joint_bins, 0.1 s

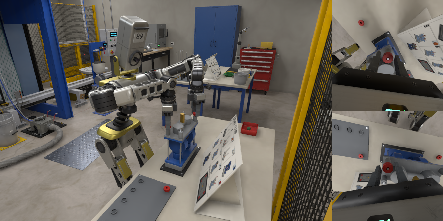R joints 108 36 -93 110 -73 93 -136, 387 -109 246, 0 0 -100, -50 86 0, 37. L joints 116 30 -105 99 -68 85 118, 431 99 244, 0 0 -100, 80 -60 0, 37. Torso joints 383. Base. Camera 877 -859 696, -51 77 -39, 83 55 -1

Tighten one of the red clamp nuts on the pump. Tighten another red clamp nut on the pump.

129 128 127 128 128 128 137 85 128 128 128 128 128 128 128 86 128 128 128 128
